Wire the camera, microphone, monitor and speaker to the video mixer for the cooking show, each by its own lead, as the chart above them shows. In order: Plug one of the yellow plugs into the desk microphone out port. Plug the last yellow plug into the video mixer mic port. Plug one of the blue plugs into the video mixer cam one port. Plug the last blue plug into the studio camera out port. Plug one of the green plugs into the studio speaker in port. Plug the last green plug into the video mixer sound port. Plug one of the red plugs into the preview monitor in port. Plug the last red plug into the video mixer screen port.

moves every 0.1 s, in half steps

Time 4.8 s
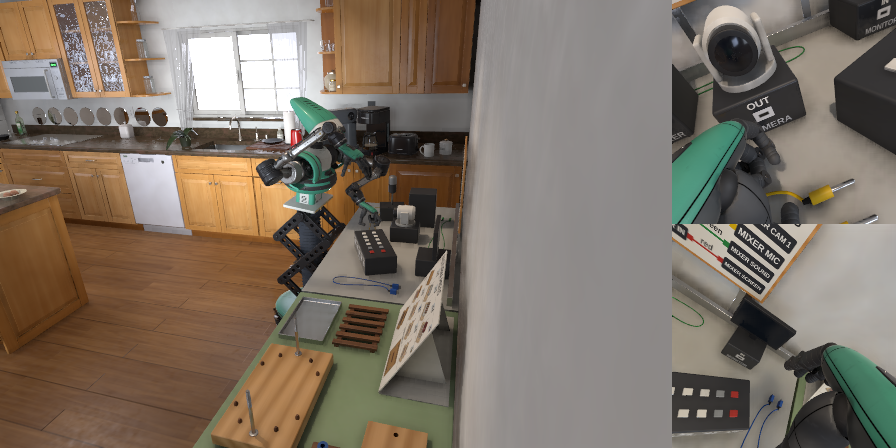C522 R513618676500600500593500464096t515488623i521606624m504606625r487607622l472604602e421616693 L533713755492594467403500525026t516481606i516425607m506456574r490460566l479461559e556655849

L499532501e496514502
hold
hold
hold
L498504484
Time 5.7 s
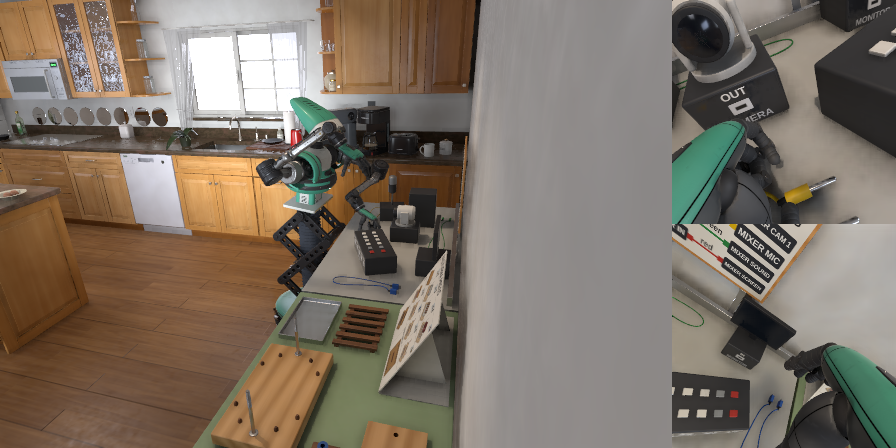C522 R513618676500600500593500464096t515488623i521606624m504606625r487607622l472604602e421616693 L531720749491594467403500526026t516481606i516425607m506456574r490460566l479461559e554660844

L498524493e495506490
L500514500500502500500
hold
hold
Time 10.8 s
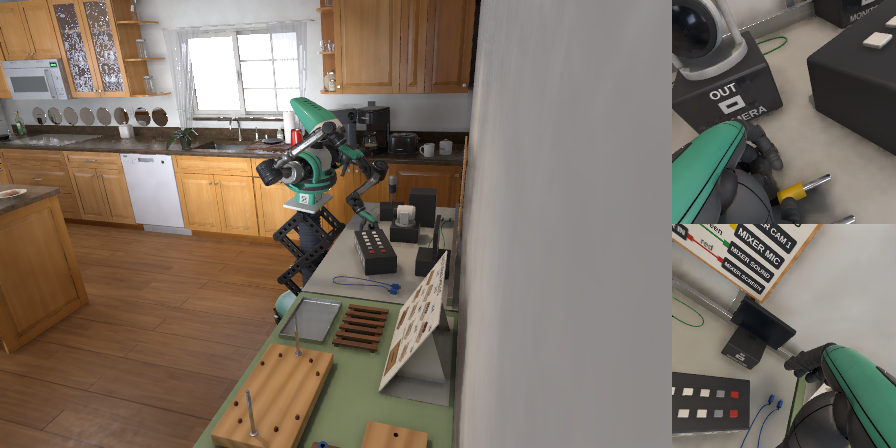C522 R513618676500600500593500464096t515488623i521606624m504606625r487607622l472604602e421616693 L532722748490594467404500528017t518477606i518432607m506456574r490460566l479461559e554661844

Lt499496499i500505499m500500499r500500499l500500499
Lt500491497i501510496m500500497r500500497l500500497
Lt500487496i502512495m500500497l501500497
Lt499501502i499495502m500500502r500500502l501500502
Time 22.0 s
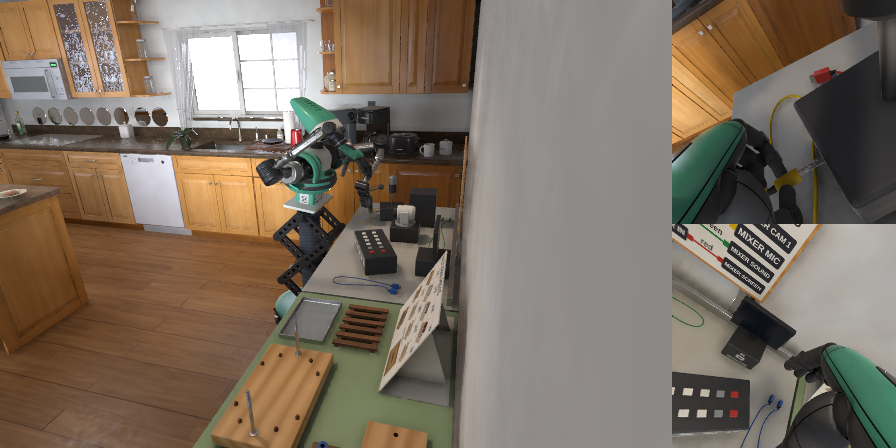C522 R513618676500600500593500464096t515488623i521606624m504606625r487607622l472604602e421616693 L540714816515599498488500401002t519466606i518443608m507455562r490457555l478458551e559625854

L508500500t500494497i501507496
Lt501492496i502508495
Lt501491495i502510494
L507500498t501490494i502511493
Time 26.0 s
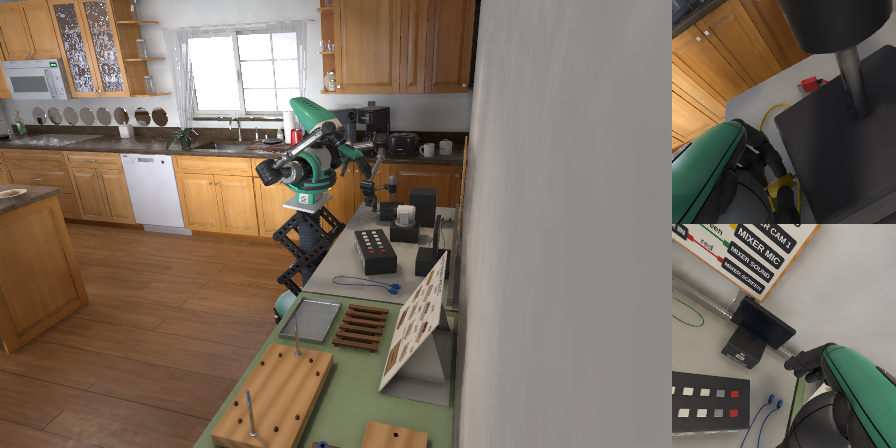C522 R513618676500600500593500464096t515488623i521606624m504606625r487607622l472604602e421616692 L547713816513599499487500401002t517466606i518443608m507455562r490457555l478458551e559624857

Lt502491495i502510493
Lt503489494i503512492
Lt503488494i503513492
Lt503486493i503514491
Lt503486492
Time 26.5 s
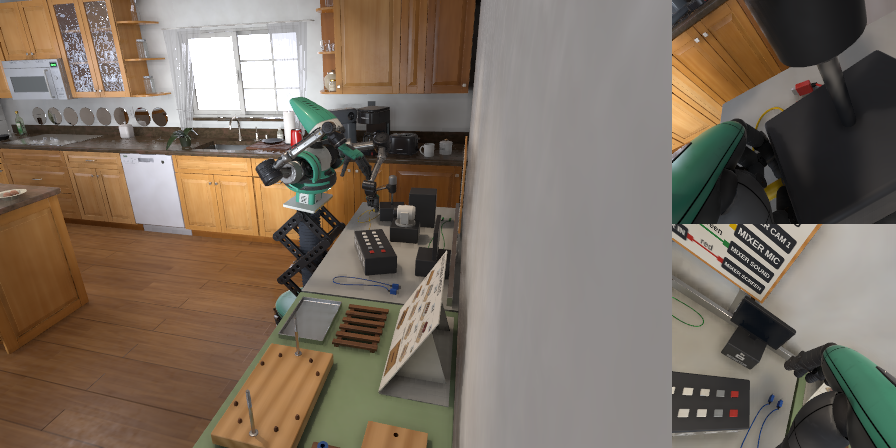C522 R513618676500600500593500464096t515488623i521606624m504606625r487607622l472604602e421616692 L549713816513599499487500401002t516466606i518443608m507455562r490457555l478458551e559624857

L508498500
L513498498
L521500498
L523500499
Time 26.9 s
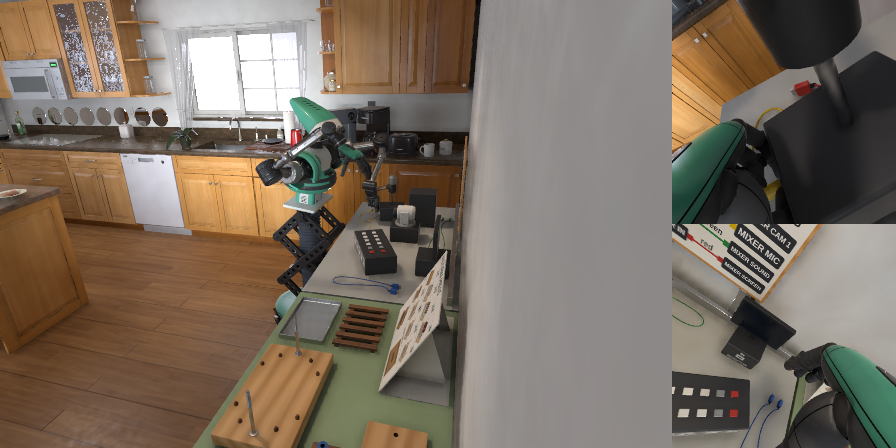C522 R513618676500600500593500464096t515488623i521606624m504606625r487607622l472604602e421616692 L550714815513599499487500401000t515465606i519445607m507455562r490457555l478458551e559624857

L517500500t505485492i502513492
hold
hold
hold
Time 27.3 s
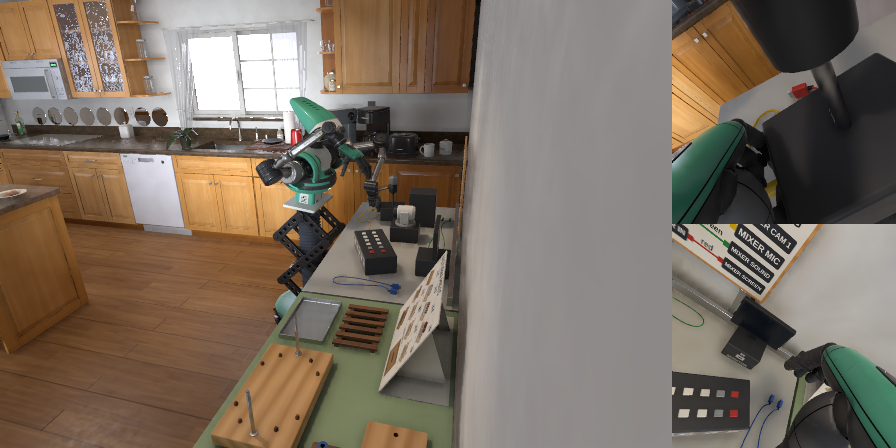C522 R513618676500600500593500464096t515488623i521606624m504606625r487607622l472604602e421616693 L551714816513599499487501401000t518462604i520446607m507455562r490457555l478458551e559624858

L516498498t502488494i502514491
L521498498
L521500498
L517500497
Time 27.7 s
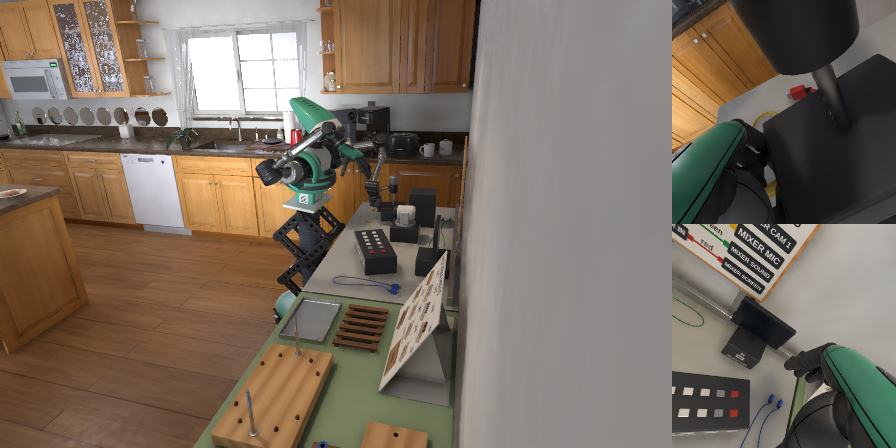C522 R513618676500600500593500464096t515488623i521606624m504606625r487607622l472604602e421616692 L552714816513599499487500401000t518462605i519446607m507455562r490457555l478458551e559624858

hold
hold
hold
L517500497
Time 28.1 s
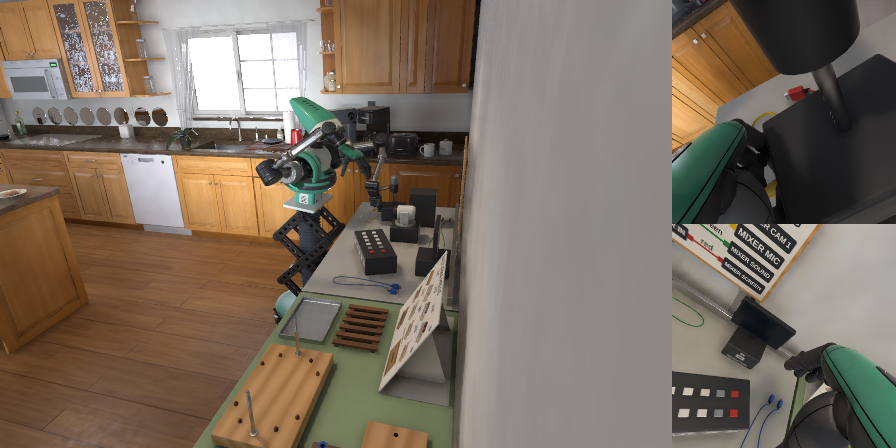C522 R513618676500600500593500464096t515488623i521606624m504606625r487607622l472604602e421616692 L553714816513599499487501401000t518462605i519446607m507455562r490457555l478458551e559624858

L523498497
L523498497
hold
hold
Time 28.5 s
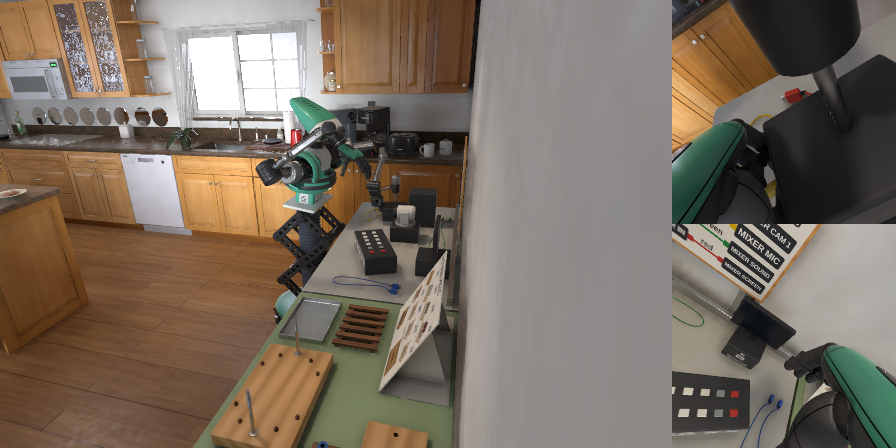C522 R513618676500600500593500464096t515488623i521606624m504606625r487607622l472604602e421616692 L555714815513599499487500401000t518462605i519446608m507455562r490457555l478458551e559624859

hold
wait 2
L504498498t501494497i501507496
L500498497t499500500i500501500
L499498499t500501500i500499500
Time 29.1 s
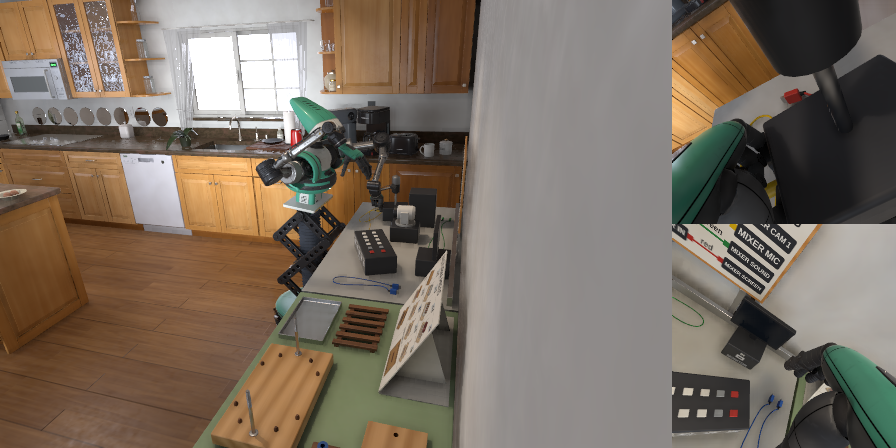C522 R513618676500600500593500464096t515488623i521606624m504606625r487607622l472604602e421616692 L555713815513599499487500401000t518462605i519446608m507455562r490457555l478458551e559624859

L499500499t500502500i500498500e498494493
L494500497498500493500t500503500i500498500
L487500499497502486500t500504500i500497500
L479502502497504480500t500510501i499489499m500501504r500502504l500501503
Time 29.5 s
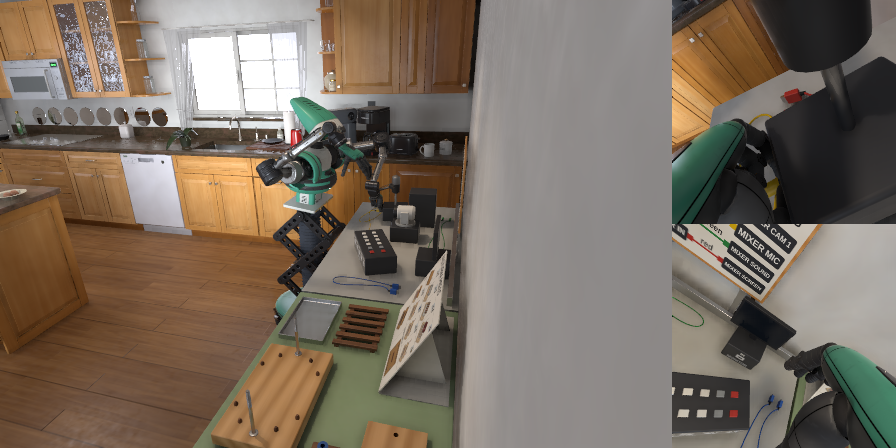C522 R514618676500600500593500464096t515488623i521606624m504606625r487607622l472604602e421616693 L554713815518598497487500401001t518465605i519443608m507455562r490457555l478458551e559622857

L472504504497504477500t499509502i498487499m500502507r500501503
L472506504497502477500t500505501i498488500m500502508r500502506l501502506
L480504503497502480500t500501500i499498500m500500506r500501504l500501503
Li500502501m500499505l500500503
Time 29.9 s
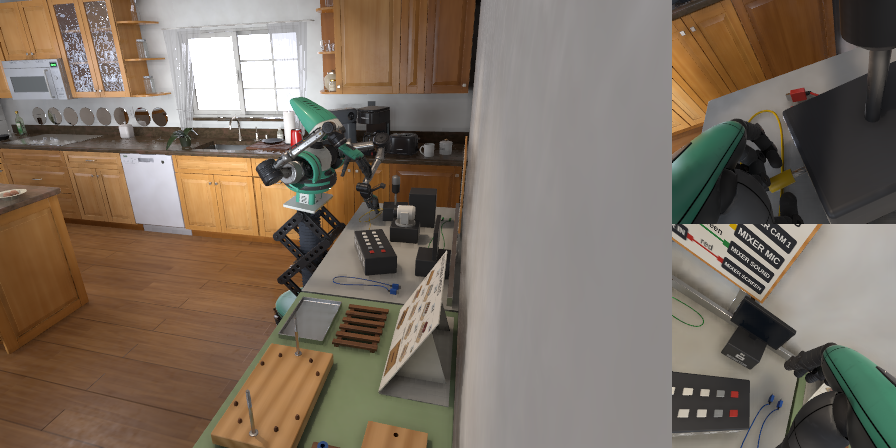C522 R513618676500600500593500464096t515488623i521606624m504606625r487607622l472604602e421616693 L550714815533594495484500401014t518473606i517430607m507457571r490459562l478460556e559623852

Li500503501r500500502l500500502
Li500502500r500500502
Lr500500502
Lr500500502l501500501
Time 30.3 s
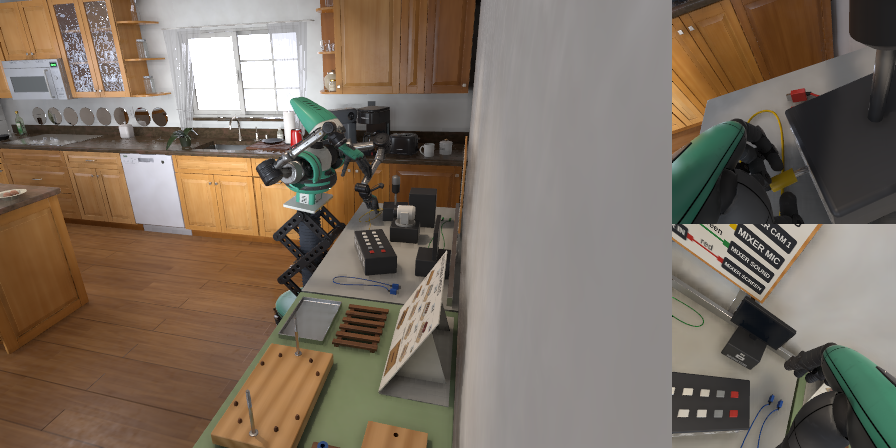C522 R513618676500600500593500464096t515488623i521606624m504606625r487607622l472604602e421616693 L550714815534594494484500401012t518472606i517433608m507456574r490459564l478460558e559623852

L494498503
L490498505t500498500i500503500r500500501l500501501
Lt500496500i501505500
Lt500496500
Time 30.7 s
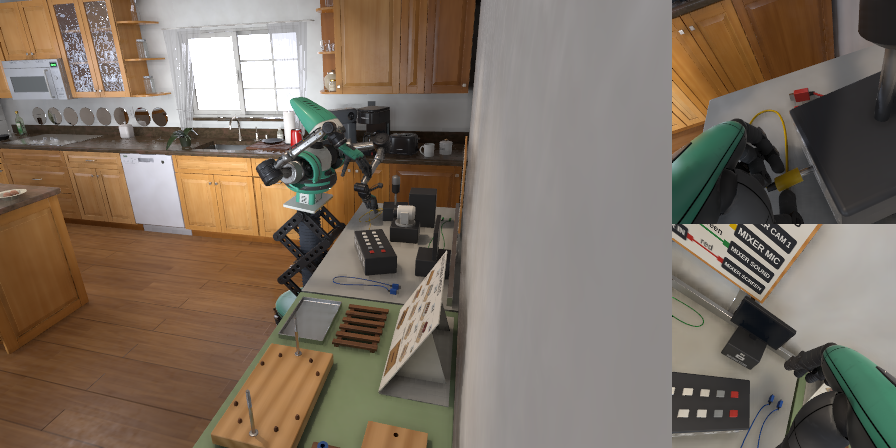C522 R513618676500600500593500464096t515488623i521606624m504606625r487607622l472604602e421616693 L549714816534594494484500401008t518470606i518437608m507456574r490460566l478461560e559623852

Lt500497500i501505500
Lt500498500i500505500
Lt500498500i500505500
Lt500498500i500499500
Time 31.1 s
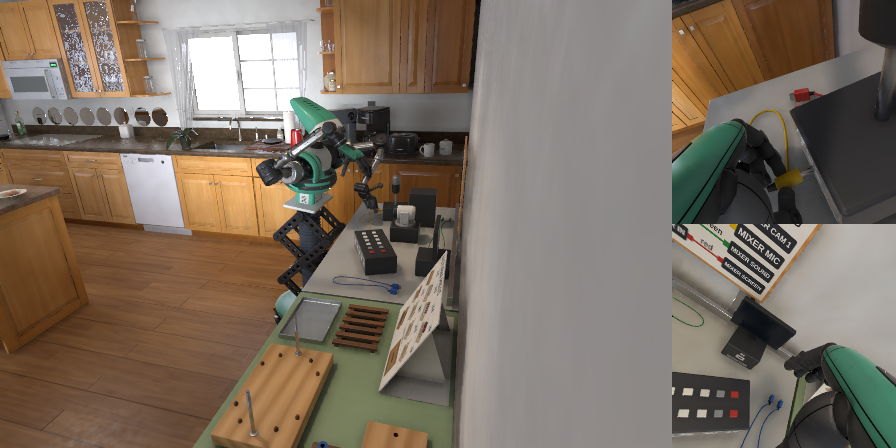C522 R513618676500600500593500464096t515488623i521606624m504606625r487607622l472604602e421616693 L549714816534594494484500401003t518467606i518441608m507456574r490460566l478461560e559623852

Lt500498499i501504498
Lt501490494i502512493m500500498r500500498l501499498
Lt502482489i504519488m500500497r500500497
Lt502480488i504519487m500500497l501499497
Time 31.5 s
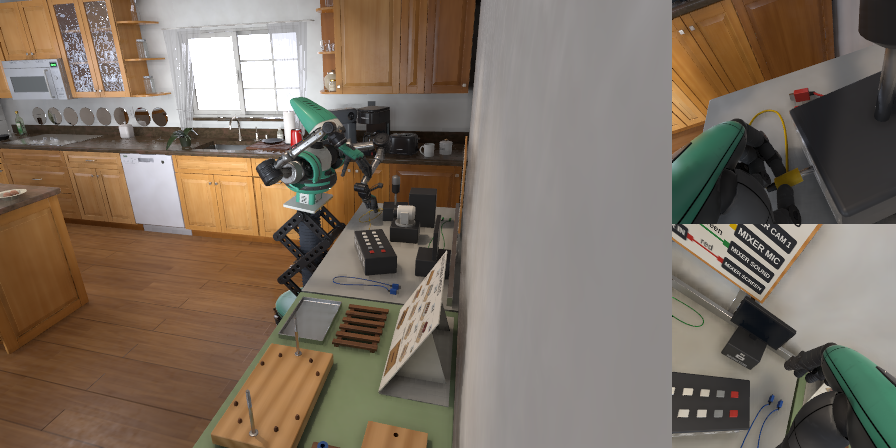C522 R513618676500600500593500464096t515488623i521606624m504606625r487607622l472604602e421616693 L549714816534594494484500401001t518465605i519443607m507456571r490459563l479460558e559623852

Lt503480488i505520487m500500497r500500497
Lm500500497r500500497l500500498
Lm500500497r500500497l500500498
Li505520486m500500497r500500497l500500498
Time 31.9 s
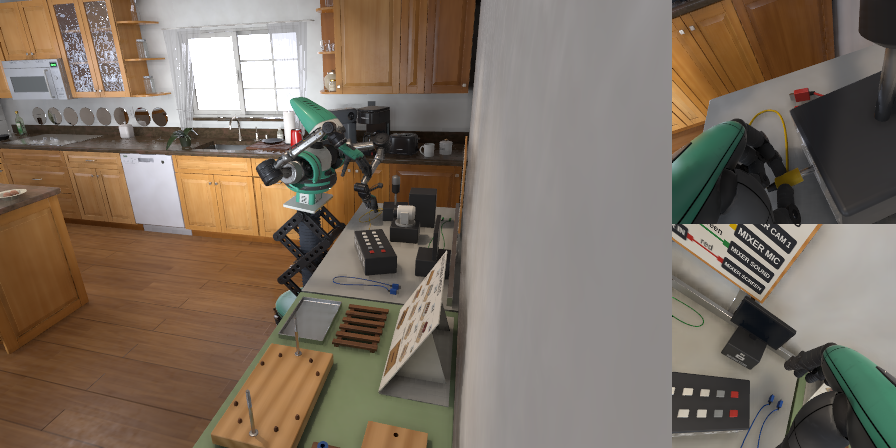C522 R513618676500600500593500464096t515488623i521606624m504606625r487607622l472604602e421616693 L548714816534594494484500401000t518465606i518443608m507456568r490460560l479460555e559623852

hold
Lm500500497r500499497l500499498
hold
hold
L511498497m500499498r499499499l500499498
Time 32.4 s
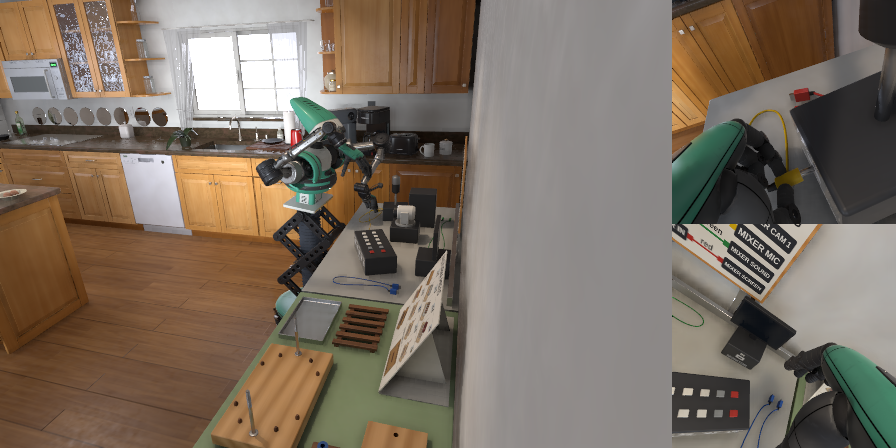C522 R513618676500600500593500464096t515488623i521606624m504606625r487607622l472604602e421616693 L548714816534594494484500401000t518465606i518443608m507456564r491459557l479459552e559623852

L521498495
L528498494
L531500493
L527500495
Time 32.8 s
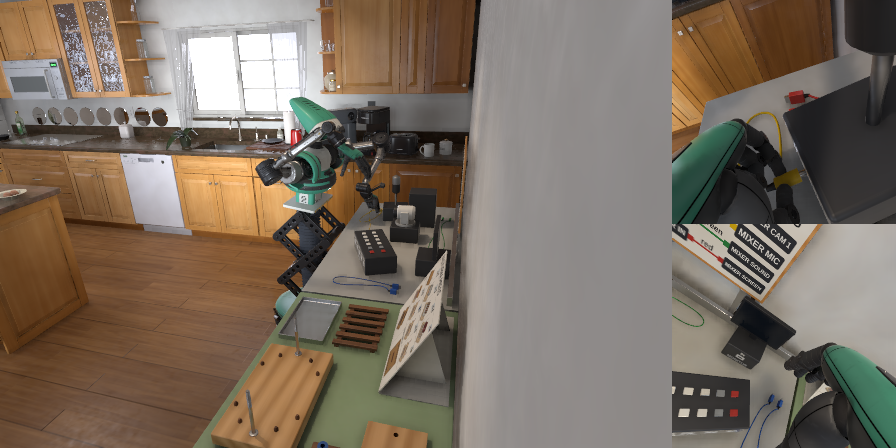C522 R513618676500600500593500464096t515488623i521606624m504606625r487607622l472604602e421616693 L551714815533594494484500401001t517464605i518442608m507455563r490458556l478458551e559623853

hold
hold
hold
hold
L504500498
